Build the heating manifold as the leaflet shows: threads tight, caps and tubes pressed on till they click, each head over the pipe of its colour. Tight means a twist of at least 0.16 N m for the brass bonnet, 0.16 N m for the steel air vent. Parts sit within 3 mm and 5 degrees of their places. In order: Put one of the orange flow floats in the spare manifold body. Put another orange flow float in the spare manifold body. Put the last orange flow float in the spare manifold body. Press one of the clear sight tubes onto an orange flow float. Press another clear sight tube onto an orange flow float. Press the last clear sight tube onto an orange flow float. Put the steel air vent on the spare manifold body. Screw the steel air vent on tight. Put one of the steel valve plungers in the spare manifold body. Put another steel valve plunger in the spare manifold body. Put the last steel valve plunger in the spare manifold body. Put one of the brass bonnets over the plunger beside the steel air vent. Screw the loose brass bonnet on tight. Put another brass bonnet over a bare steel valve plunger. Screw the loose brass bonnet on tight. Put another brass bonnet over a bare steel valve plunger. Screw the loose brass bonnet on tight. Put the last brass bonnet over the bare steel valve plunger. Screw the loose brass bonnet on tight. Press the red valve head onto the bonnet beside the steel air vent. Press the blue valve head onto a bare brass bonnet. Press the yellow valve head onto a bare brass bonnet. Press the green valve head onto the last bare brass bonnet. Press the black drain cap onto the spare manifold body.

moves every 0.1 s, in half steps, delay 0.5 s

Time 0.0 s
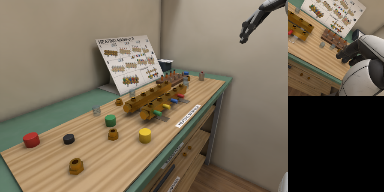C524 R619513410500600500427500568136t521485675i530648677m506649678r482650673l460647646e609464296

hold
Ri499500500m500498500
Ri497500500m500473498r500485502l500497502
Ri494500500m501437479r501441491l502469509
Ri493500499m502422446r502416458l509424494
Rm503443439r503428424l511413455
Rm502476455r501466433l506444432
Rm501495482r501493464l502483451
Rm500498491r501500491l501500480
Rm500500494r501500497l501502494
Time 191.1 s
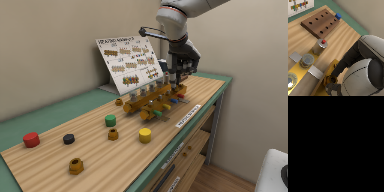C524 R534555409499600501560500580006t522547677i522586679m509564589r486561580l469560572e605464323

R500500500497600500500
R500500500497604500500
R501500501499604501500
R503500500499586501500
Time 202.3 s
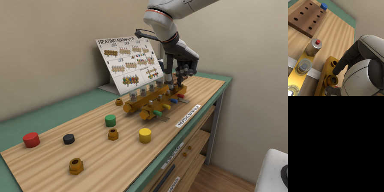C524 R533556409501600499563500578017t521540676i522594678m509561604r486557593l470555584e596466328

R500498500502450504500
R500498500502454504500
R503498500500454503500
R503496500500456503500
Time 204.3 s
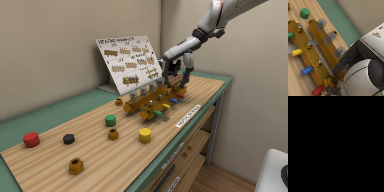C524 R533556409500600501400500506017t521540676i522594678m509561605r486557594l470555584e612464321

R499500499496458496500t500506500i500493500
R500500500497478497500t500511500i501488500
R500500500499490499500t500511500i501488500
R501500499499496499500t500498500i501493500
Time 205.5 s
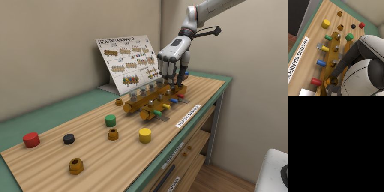C524 R533556409501600499420500440007t521545676i522585678m509562603r486557591l470556583e599469345

R503498497504562501500m500500496r500501496l500501497
R503500497504552501500
R504498498503548500500m500500496r499501497l500501497
R503498497503548500500
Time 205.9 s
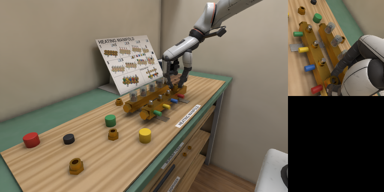C524 R533556409501600498400501501006t520546676i523585679m509562597r486557586l470557578e608464328

R503500497503546500500m500501497r499502498l500501498
R503498497503542500500
R503500497500540500500m500502499r500502499
R501500499500542500500
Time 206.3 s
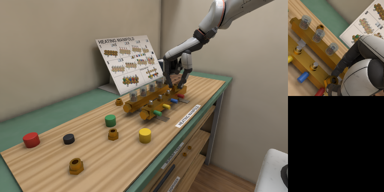C524 R533556409500600499410500544006t521547676i522586678m509562593r486558582l470558575e614464315

R503500497501542499500
R503500497501542499500
R501500499501544499500
R501500499501546499500
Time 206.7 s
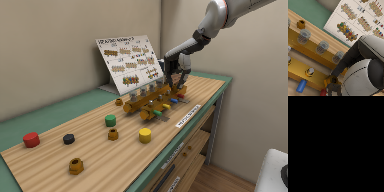C524 R533556409500600500430500571006t521547676i522586679m509563590r486559580l469559573e619464310

R501500499500546497500
R500500497499550499500
R500500497500564500500
R500500497501582499500
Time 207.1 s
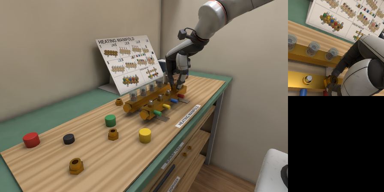C524 R533556409499600500456500590006t522547676i522586679m510564589r486560580l469559572e621464309

R500500497500594497500
R500500500497598497500
R500500500497602497500
R499500499499606499500
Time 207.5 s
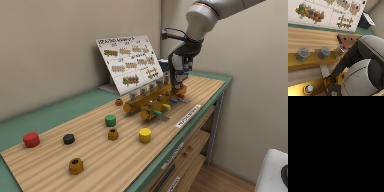C524 R533556409499600500491500600007t522547676i522586679m510564589r486560580l469559572e619464312

R500500497499610499500
R501500499497610497500
R500500500496610499500
R500500500497610500500
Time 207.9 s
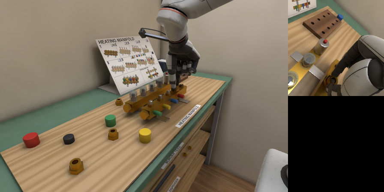C524 R533556409499600501558500582007t522547676i522586679m510564589r486560580l469559572e605464323

R501500499497610500500
R501500499497608500500
R501500499499600501500
R501500499497580503500
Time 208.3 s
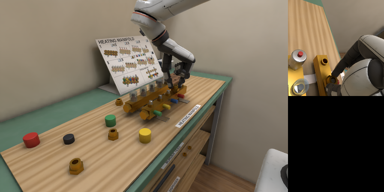C524 R533556409500600501599500513007t522547676i522586679m510564589r486560580l469559572e585471337

R503498500497554503500
R503498500499526501500
R501498499
hold
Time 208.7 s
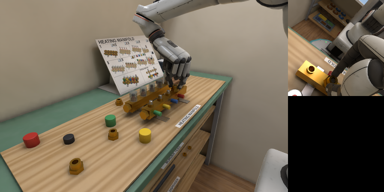C524 R533556409501600501577500436007t522547676i522586678m510564589r486560580l469559572e577479352

Rt501518495i504479493r499501499
R501498499499502501500t500511497i502487496r500501500
R501498499499508501500t500502499i500498499r500500499
R500498500501508501500t500499500i499501500r500499500
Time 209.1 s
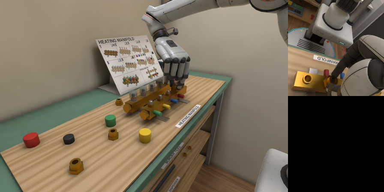C524 R533556409501600500551499414007t522547676i522585678m510564589r486560580l469559572e578481357

R500498500501500501500t500499500i499502500
R501498499500486500500t501498500i500502500
R501500499500462500500t500498500i500502500
R501500499500438500500t500494500i500507499m500498504r500499502l501498503
R501498499501414499500t499496500i499505499m500497506r500499505l500498505
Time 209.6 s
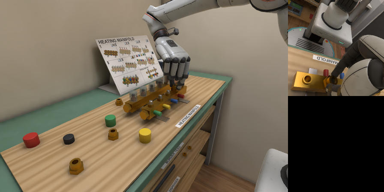C524 R533556409501600499549499413008t522546676i522586678m510564589r486561580l469559572e579481358

R501498499501400499500m499499511r500499505l501496506
R500498497501396499500m499500509r500499509l501498507
R501498499501394499500r500499507l501500505
R503496500503396500500i500499500m500499504r500499506l501500505
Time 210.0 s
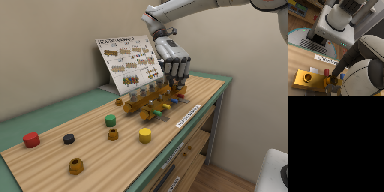C524 R533556409500600500559500419011t522544676i522589679m510564589r486560580l469559572e578481357

R503496500503392500500m500500503r500500503
R501496499503394500500m500500503r500500503l500500502
R501496499503396500500m500501503l500500501
R503494497501394501500l500500501
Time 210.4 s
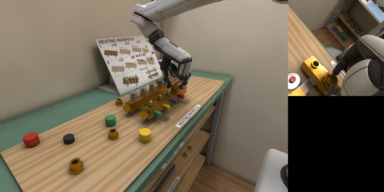C524 R533556409500600499598500478017t522540676i521595678m509562599r486558586l470555579e578476346

R503494497503396503500
R503496497502398504500i500499500
R503498497502404504500
R503496500502424504500
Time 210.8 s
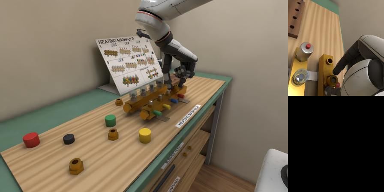C524 R533557409501600499584500554017t521539676i521595678m509561603r486557593l470555584e591467332

R503496500502440504500
R501498499502446504500
R503498500502450504500
R501498501502454504500
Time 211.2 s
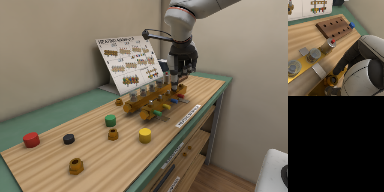C524 R533556409501600499520501598017t521539676i521594678m509561605r486557594l470555585e612464319

R501498501500458503500
R501498501500460503500
R501498501500460503500
R501498501500460503500
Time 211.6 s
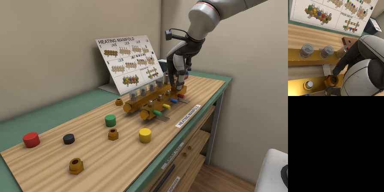C524 R533556409501600499469501595017t521539676i522594678m509561605r486557594l470555585e620464311

R501498501499460501500
R501498501499458501500
R500498503499458501500
R500500503499458501500
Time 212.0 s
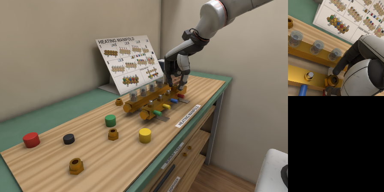C524 R533556409501600500440500580017t521539676i522594678m509561605r486557594l470555585e620464309

R500500500499456501500
R500500500497448503500
R501498501497442503500
R501500501497438500500
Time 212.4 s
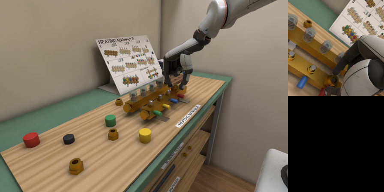C524 R533556409501600500418500557017t521539676i522594678m509561605r486557594l470555585e617464311

R501500501497440500500
R501500501497448500500t500501500i500498500
R501500501497464500500t500507500i500493500
R503500500499482499500t500511500i501489500
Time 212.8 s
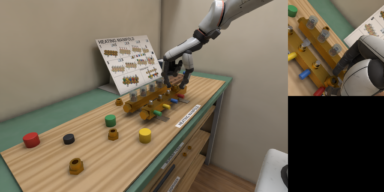C524 R533556409500600501403500525017t521539676i522594678m509561605r486557594l470555585e613464318

R503498500499492499500t500511500i501489500
R501498499t500501499i500498499r500500499
R501500499497522500500t501507497i501492496m500500497r500500497l501501498
R501500499499550499500t501514495i502485494m500499495r500500496l501501496
